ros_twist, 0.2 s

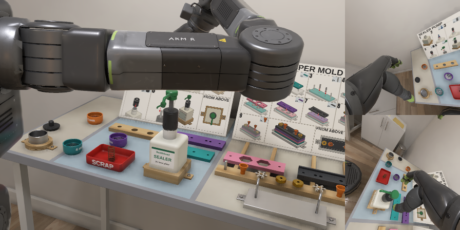R 356 -409 283, 0 0 -100, 56 83 0, 73, tips 14 3 125, 24 91 125, 6 91 125, -10 40 66, -21 39 60. L 497 -81 471, 0 0 -100, -100 0 0, 96, tips 15 12 123, 21 -106 124, 4 -106 125, -13 -107 122, -28 -104 102. Camera -523 -413 516, 93 0 -36, 2 -100 5

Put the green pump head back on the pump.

right_twist: {linear: {x: -0.021, y: -0.036, z: 0.144}, angular: {x: 0.00, y: -0.01, z: -0.09}}
right_gripper: {position: 0.081}
right_thumb: {thumb_x: 0.005, thumb_y: -0.023, thumb_z: 0.000}
right_index: {index_x: 0.000, index_y: 0.025, index_z: 0.000}
right_middle: {middle_x: 0.000, middle_y: 0.026, middle_z: 0.000}
right_ring: {ring_x: 0.000, ring_y: 0.000, ring_z: 0.000}
right_little: {little_x: 0.000, little_y: 0.000, little_z: 0.000}
left_twist: {linear: {x: 0.000, y: 0.000, z: 0.000}, angular: {x: 0.00, y: 0.00, z: 0.00}}
left_gripper: {position: 0.096}
left_thumb: {thumb_x: 0.000, thumb_y: 0.000, thumb_z: 0.000}
left_index: {index_x: 0.000, index_y: 0.000, index_z: 0.000}
left_middle: {middle_x: 0.000, middle_y: 0.000, middle_z: 0.000}
left_ring: {ring_x: 0.000, ring_y: 0.000, ring_z: 0.000}
left_little: {little_x: 0.000, little_y: 0.000, little_z: 0.000}
